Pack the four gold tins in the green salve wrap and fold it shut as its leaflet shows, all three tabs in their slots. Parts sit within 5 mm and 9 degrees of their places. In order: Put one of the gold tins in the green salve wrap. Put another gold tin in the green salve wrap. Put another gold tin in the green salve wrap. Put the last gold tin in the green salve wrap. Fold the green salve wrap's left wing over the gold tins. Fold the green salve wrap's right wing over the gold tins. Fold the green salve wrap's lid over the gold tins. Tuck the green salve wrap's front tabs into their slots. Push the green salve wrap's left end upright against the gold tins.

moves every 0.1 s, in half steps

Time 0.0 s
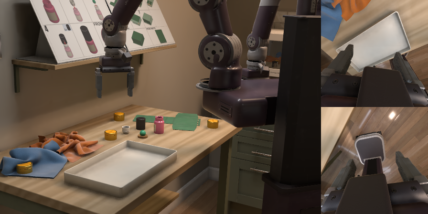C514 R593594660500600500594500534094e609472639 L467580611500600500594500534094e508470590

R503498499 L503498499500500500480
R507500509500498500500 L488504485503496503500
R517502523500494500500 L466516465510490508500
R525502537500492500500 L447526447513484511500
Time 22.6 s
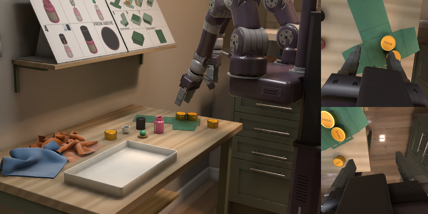C514 R567597766500600500537500593094e595483737 L527612728470592523559499581061e561504676

L423482424478496473500
L419486423479498476500
L421492423487498483500
L424494422494496492500
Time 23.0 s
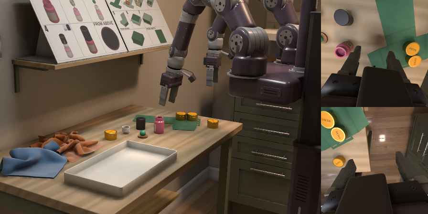C514 R566597766500600500537500593094e595483737 L510610712484598512557499582061e542494676

L424494422
L423496424498498499500
L420498425496498499500
L418500426497496497500
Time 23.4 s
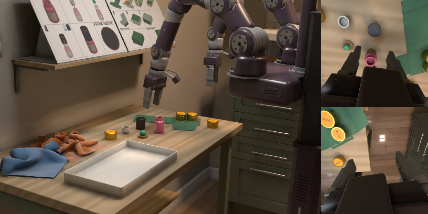C514 R567597766500600500537500593094e595483737 L494609697486598511556499583061e530493667

L419502425
L419508423498498499500
L419516423
L420524425501498504500
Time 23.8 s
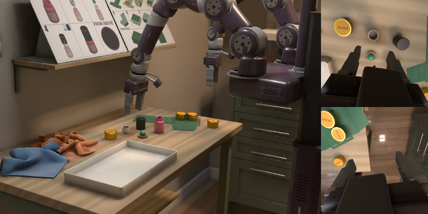C514 R566597766500600500537500593094e595483737 L476612681487599510555499583061e519497657

L424528433502500507500
L428528439502500507500
L438524446
L450520455501500504500
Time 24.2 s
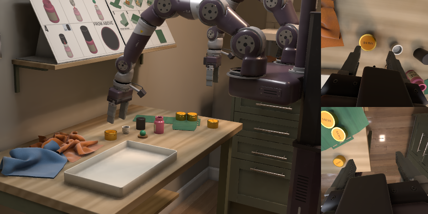C514 R566597766500600500537500593094e595483737 L461618669484598512555499583061e510505648

L471510473
hold
hold
hold
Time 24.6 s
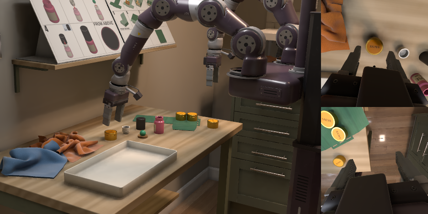C514 R566597766500600500537500593094e595483737 L459619666483598512555499583061e509507646

hold
hold
L502500501
hold
hold
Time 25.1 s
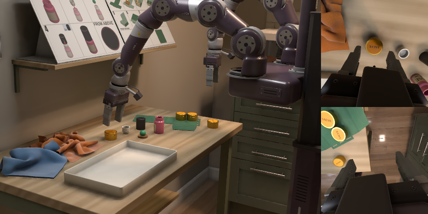C514 R566597766500600500537500593094e595483737 L459619667483598512555500583061e509507646

hold
L499520502500500500513
L497542503
L497548503
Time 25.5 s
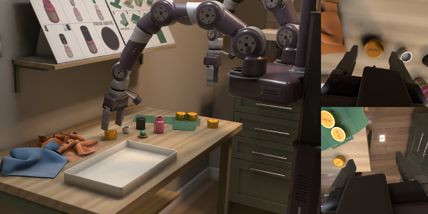C514 R567597766500600500537500593094e595483737 L458624667483598512555500583074e507512647

L497542501
L499534502
L499526502501498503500
L502512501
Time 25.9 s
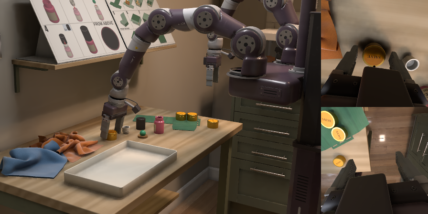C514 R566597766500600500537500593094e595483737 L458633668483598512554500584074e506519647

L503502499
hold
hold
L502498501500500500460
L502498501500500500460
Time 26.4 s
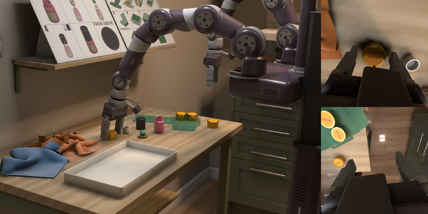C514 R566597766500600500537500593094e595483737 L457633668482598512554500584074e506519647

L503498499500500500460
L503498499500500500482
hold
hold
L503484497
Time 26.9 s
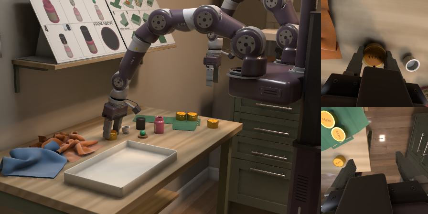C514 R566597766500600500537500593094e595483737 L458633668482598512554500584048e506519647

L508462494
L520438498500502500500
L535422510500506500500
L550426533498510499500
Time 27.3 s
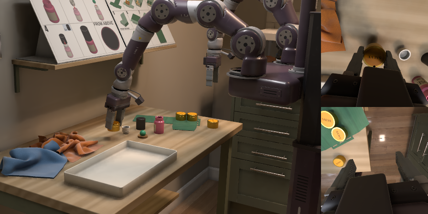C514 R566597766500600500537500593094e595483737 L461621668482598512556500583048e509508647

L561444556499516497500
L567456568501522498500
L570460571501522498500
L572468572501522498500
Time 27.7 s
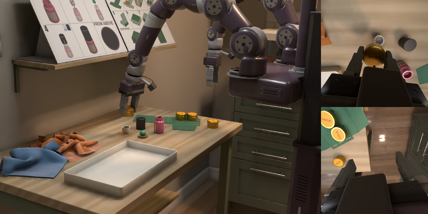C514 R566597766500600500537500593094e595483737 L475611681484598514567500574048e519497654

L574476573501522498500
L575484575500522500500
L576490573500522500500
L576496573501522498500
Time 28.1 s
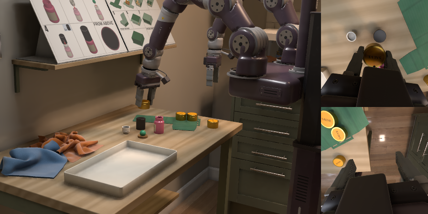C514 R567597766500600500537500593094e595483737 L488608695486598516577501564048e528493663

L576500573501522498500
L576508572503522499500
L579518570503522499500
L579526566501522498500
